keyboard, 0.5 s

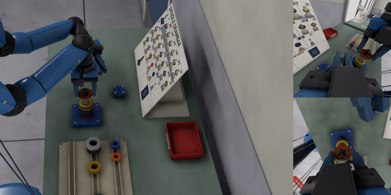R -155 1174 1163, 0 100 0, 99 0 15, 55. L -101 1156 1270, 54 34 -77, -82 0 -57, 14. Base. Camera 2175, 5 71 70, 100 -6 0

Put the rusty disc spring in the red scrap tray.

R> r9 x10 L> x14
